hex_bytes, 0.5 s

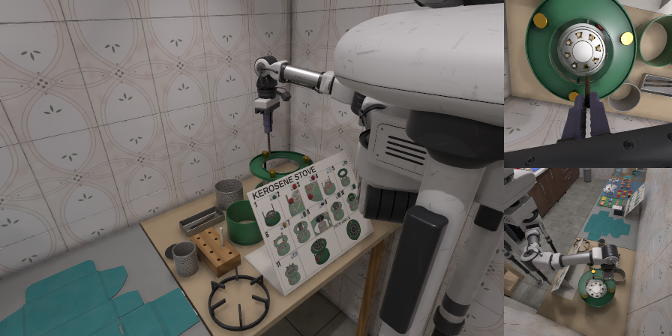R 44 357 1013, 1 100 0, -49 1 -87, 8. Base. Camera 671, -2 45 89, 100 5 0

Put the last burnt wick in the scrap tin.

620B4A76E8FC8CB407F49800800800
